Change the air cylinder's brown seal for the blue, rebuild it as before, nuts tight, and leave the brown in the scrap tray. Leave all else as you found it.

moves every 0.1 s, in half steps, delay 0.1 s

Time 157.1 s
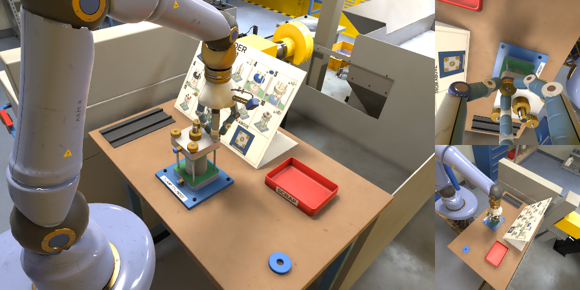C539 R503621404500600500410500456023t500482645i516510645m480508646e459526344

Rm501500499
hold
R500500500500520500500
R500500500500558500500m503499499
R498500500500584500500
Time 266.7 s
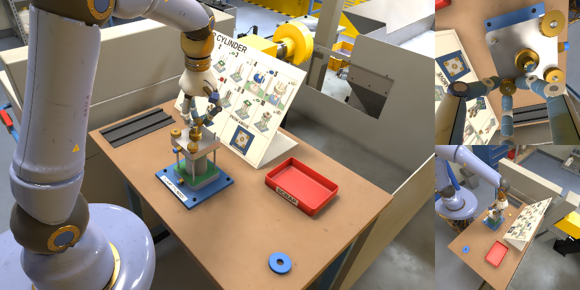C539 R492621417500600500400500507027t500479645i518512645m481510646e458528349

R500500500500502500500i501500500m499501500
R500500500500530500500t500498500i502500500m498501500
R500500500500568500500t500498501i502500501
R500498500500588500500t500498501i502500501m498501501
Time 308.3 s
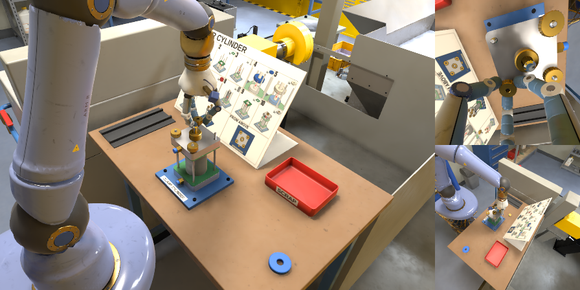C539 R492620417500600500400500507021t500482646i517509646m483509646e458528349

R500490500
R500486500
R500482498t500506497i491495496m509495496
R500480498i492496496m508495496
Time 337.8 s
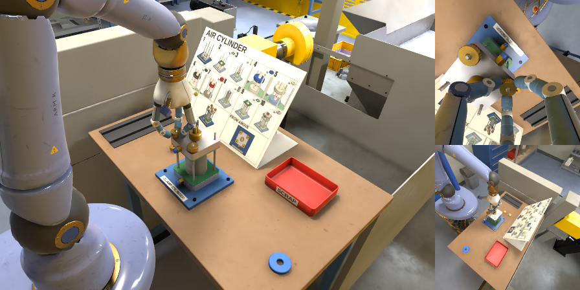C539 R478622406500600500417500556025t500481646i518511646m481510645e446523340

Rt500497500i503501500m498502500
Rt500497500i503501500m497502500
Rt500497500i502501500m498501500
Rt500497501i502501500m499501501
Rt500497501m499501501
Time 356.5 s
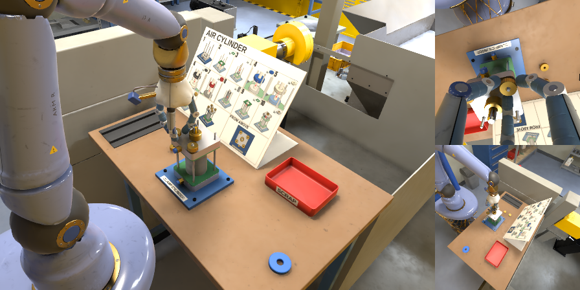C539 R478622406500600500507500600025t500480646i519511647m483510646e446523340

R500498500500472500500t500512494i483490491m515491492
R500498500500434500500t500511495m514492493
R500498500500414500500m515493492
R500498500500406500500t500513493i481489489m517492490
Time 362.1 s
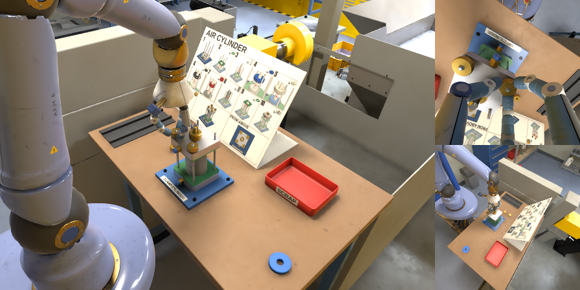C539 R478622406500600500424500565020t500482646i516509645m485510645e446523340

R500498500500474500500t500517491i479487487m520487487
Ri480487487
Rm519487488
Rt500515492i482489489m518488489
Rt500507497i492495496m508494496
Rt500499500i500500501m500501500
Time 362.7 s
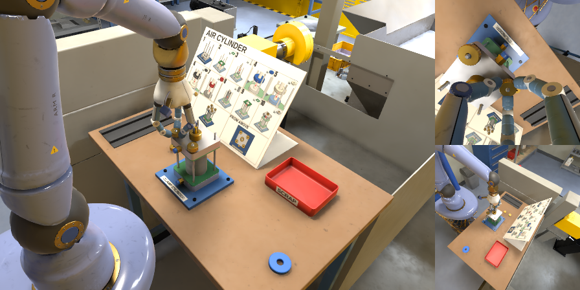C539 R478622406500600500417500556022t500481646i517510646m484510645e446523340

Ri501500500m499501500
R502498498t500499500i501501500m499501500
Rt500498500i501501499m499501500
Rt500497499i502501499m498501499
R500500500i503501499m497501499
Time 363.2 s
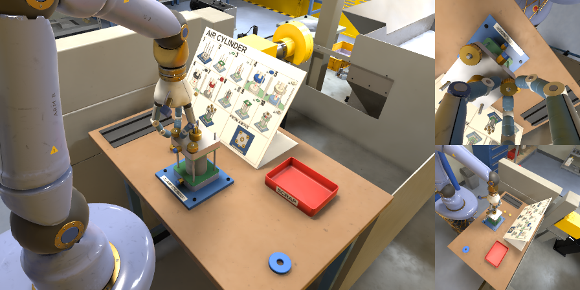C539 R479621406500600500417500556027t500479646i519511646m482512646e446523340

Rt500498500i502501500m498501500
Rt500498501
R500500500500502500500t500497501i501501501m498500501
R500500500500528500500i502501501
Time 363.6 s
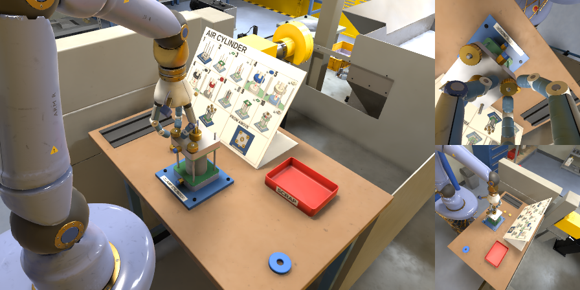C539 R478621406500600500417500556032t500476646i521512646m479513646e446523340

R500500500500564500500
R498500500500586500500
R498498500500594500500
R500498500500594500500
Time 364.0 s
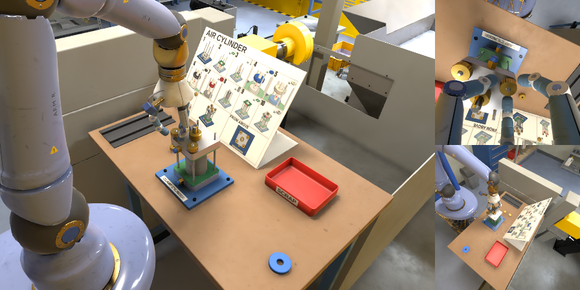C539 R478621406500600500463500593035t500475646i522513646m478512646e446523340

R502500500500590500500
R500500500500560500500
R500500500500524500500
hold
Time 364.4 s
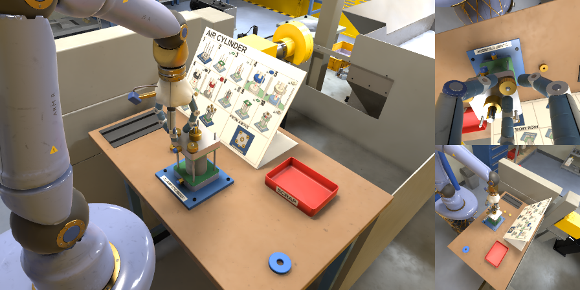C539 R478621406500600500507500600035t500475646i522513646m478512646e446523340

hold
hold
Rt500504500i496498500m503498500
Rm503498500
Rt500504500i496498500m503498500
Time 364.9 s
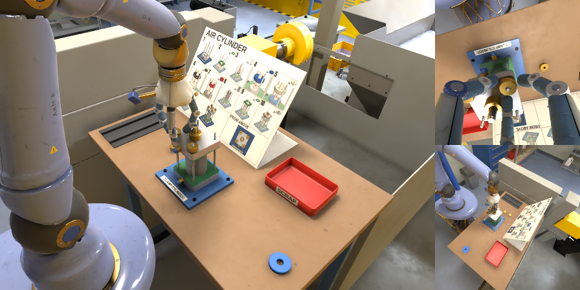C539 R478621406500600500507500600030t500478646i520512646m480511646e446523340

Rt500503500i497498500m503498500
Rt500506498i493495497m507496498
Rt500517492i478487487m521488488
Rt500520490i475485484m523487485
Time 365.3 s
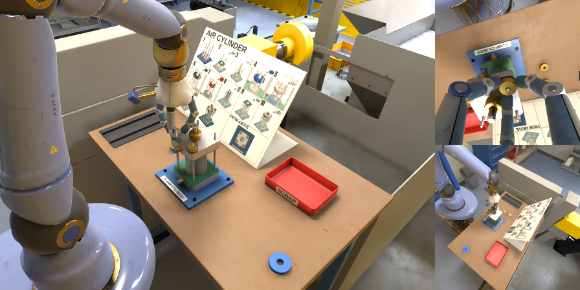C539 R478622406500600500507500600020t500482645i516510646m485508645e446523340

Rt500517491i478487486m519489487
R500498500500472500500t500515493i480488488m517490490
R500498500500436500500t500514493i481488489m516491491
R500498500500414500500i482487488m517492490
R500498500500406500500t500516492i480485487m519491489
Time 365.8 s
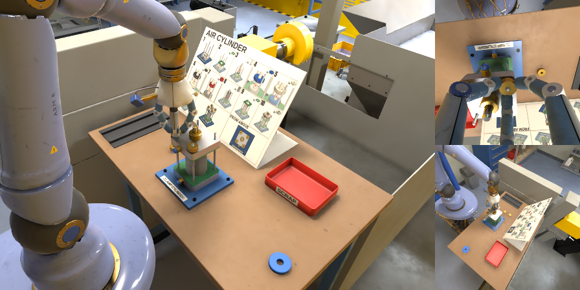C539 R478622406500600500476500597020t500482645i516511646m485508645e446523341

R500498500500406500500t500517491i478484485m521490487
R500498500500410500500t500518490i477484484m522489486
R500498498500438500500
R500498498500474500500i478484484
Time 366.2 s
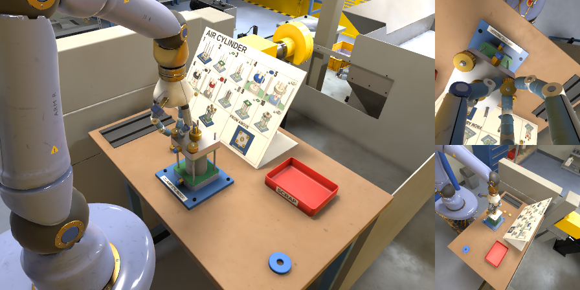C539 R478622406500600500420500560020t500482645i516511646m485508645e446523341

Rt500515492i480485486m519491488
Rt500518491i477483484m522489486
Rt500517491i478484485
Rt500508497i490492495m510495495
Rt500499500i500500501m500500501
Rt500499500i501500500m499500500
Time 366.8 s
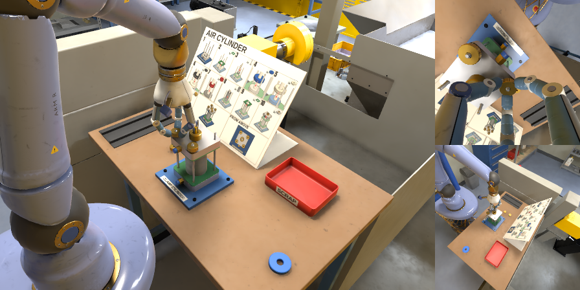C539 R478621406500600500417500556021t500482646i516511646m484508645e446523340

Rt500498499i501501499m499501499
Rt500498499i502501499m499501499
Rt500497500i503501500m498501500
Ri502501500m498501500
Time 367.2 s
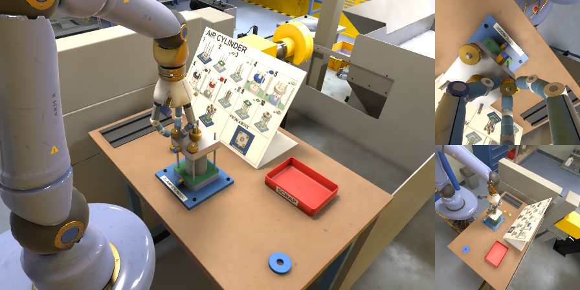C539 R478621406500600500417500556026t500479645i518513646m482510645e446523340

R500500500500502500500t500499500
R500500500500528500500t500498500i501500500m498501500
R500500500500564500500t500498501i502500501m498502501
R500500500500586500500t500497501m498502501
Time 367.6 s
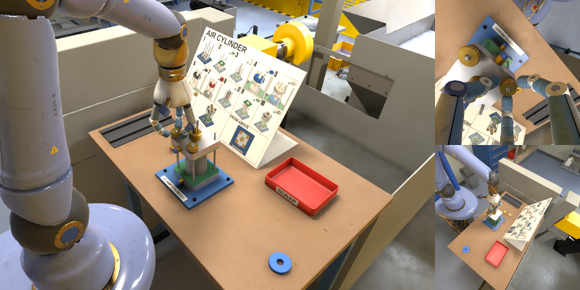C539 R478621406500600500427500568031t500477645i520513646m480511645e446523340

R500500500500594500500t500498501i502500500m498502501
R500500500500594500500
R502500500500588500500i501500500
R500500500500562500500
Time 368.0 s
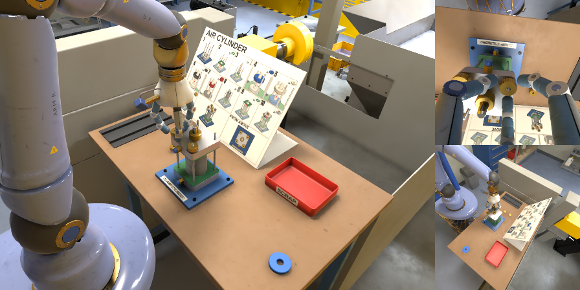C539 R478622406500600500488500599035t500475646i522513646m478513646e446523341

hold
hold
R502498498500500500500
Rt500504500i496497500m504498500
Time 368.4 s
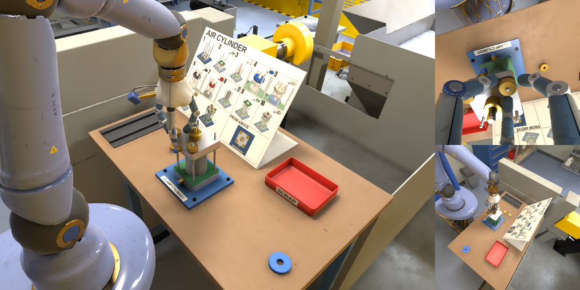C539 R478622406500600500507500600035t500474646i522513646m478513646e446523340

R500500500
Rt500504500m504498500
Rt500501500m501499500
Rt500511495i485491492m514491492
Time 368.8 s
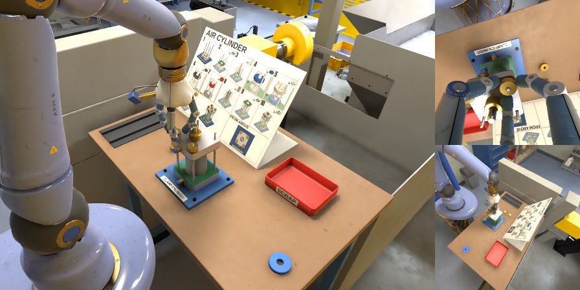C539 R478621406500600500507500600027t500479646i519511647m482511646e446523341

Rt500523487i471483480m528484480
Rt500529481i463479469m534480471
Rt500522488i470484479m527485481
R500498500500472500500t500519489i472485480m525487483
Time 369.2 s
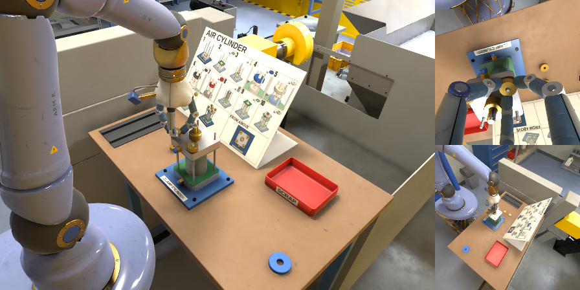C539 R478622406500600500507500600019t500483644i517509645m485507644e446523341

R500498500500434500500t500520489m526487482
R500498500500414500500i471484479m528487481
R500498500500406500500t500524486i467481474m531485477
R500498498500406500500t500527483i464480469m535483472
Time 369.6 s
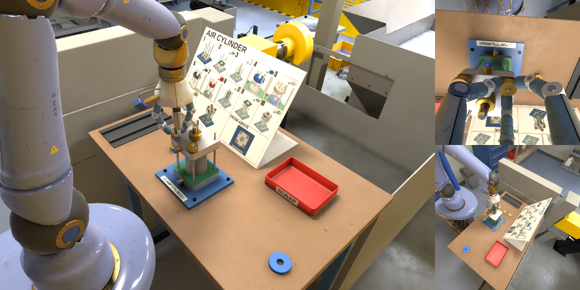C539 R478622406500600500458500591019t500483644i516509645m485507644e446523341

R500496498500412500500t500529481i462479466m536482469
R500496500500438500500t500527482i463479467m536482470
Rt500526483i464479468
Rt500523486i466481473m533484475
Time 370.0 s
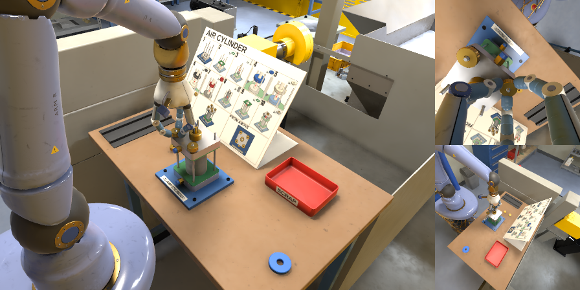C539 R478622406500600500417500556019t500484644i516509645m485508644e446524341

Rt500518490i472484480m527488482
Rt500517491i473485482m526489484
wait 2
R500496498500498500500
Rt500516491i474486482m525490484
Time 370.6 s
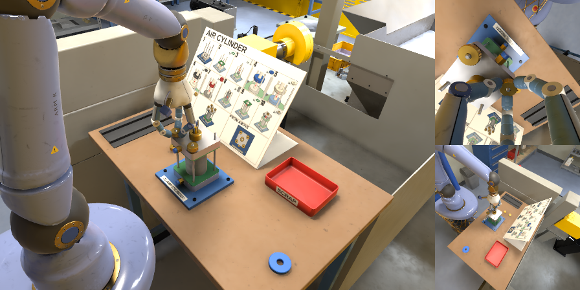C539 R478622406500600500417500556020t500483644i516509645m484508645e446523340

hold
Rt500520489i471484478m529487480
Rt500522487i468482475m532486477
Rt500515492i477487485m523490486
Rt500503499i494497498m506497498
Rt500499500i501500500m499500500
Rt500498500i501501500m499501500
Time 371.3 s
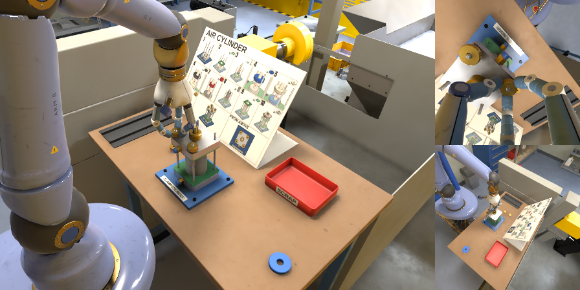C539 R478621406500600500417500556022t500482645i518510646m483509645e446523340

Rt500498499i501501499m499501499
Rt500498499i502501499m499501499
R500498500t500498500
Rt500499500
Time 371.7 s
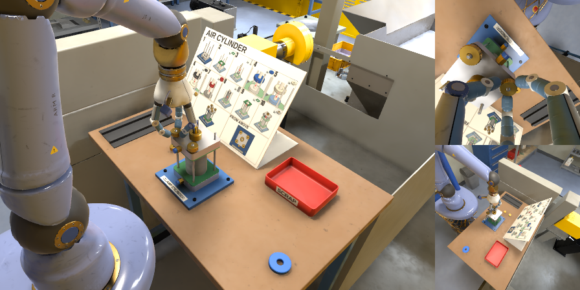C539 R478621406500600500417500556027t500480644i519511645m481510645e446523340

R500500500500512500500
R498500500500546500500
R498500500500578500500t500498501i501501501m498501501
R500500500500592500500t500496502i502501501m497502502
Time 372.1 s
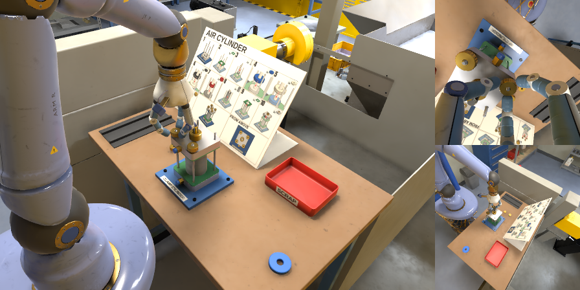C539 R478621406500600500439500579028t500479644i520512645m481511645e446523340

R500500500500594500500t500496502i502501501
R500500500500592500500
R500500500500578500500t500498501
R500500500500544500500m499501500
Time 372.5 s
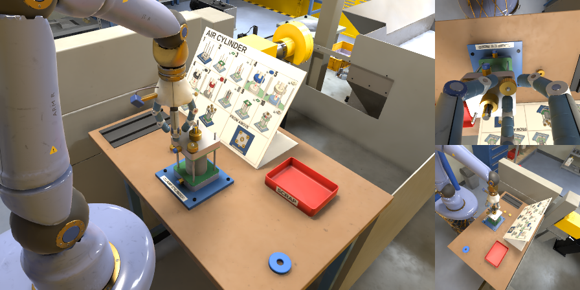C539 R478621406500600500501500600034t500475646i522513646m479512646e446523340

hold
hold
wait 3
R500502500
hold
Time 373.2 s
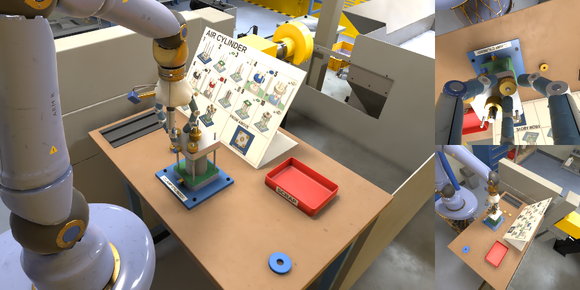C539 R478621406500600500507500600035t500474647i522513646m478513646e446523340

hold
Rt500502500m501500500
Rt500505500i497498500m504498500
Rt500505500
Rt500505500i496498500m504497500
